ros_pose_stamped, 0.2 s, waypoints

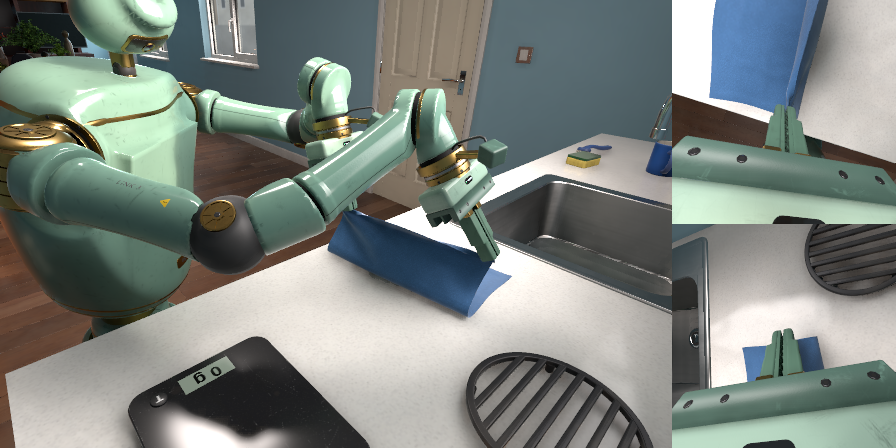R 731 -232 106, 53 -22 -82, -60 -78 -17, 2. L 527 -71 99, 24 -19 -95, -62 -79 0, 2. Camera 541 -721 380, -5 89 -45, 100 7 2
right_pose: {position: {x: 0.7308, y: -0.2321, z: 0.1063}, orientation: {x: 0.894, y: -0.329, z: 0.303, w: 0.013}}
right_gripper: {position: 0.0018}
left_pose: {position: {x: 0.5269, y: -0.0714, z: 0.0989}, orientation: {x: 0.934, y: -0.322, z: 0.145, w: 0.050}}
left_gripper: {position: 0.0019}

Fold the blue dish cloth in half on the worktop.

right_pose: {position: {x: 0.7696, y: -0.1704, z: 0.0704}, orientation: {x: 0.877, y: -0.349, z: 0.326, w: -0.063}}
right_gripper: {position: 0.0002}
left_pose: {position: {x: 0.5668, y: -0.0102, z: 0.0616}, orientation: {x: 0.935, y: -0.321, z: 0.143, w: 0.050}}
left_gripper: {position: 0.0000}
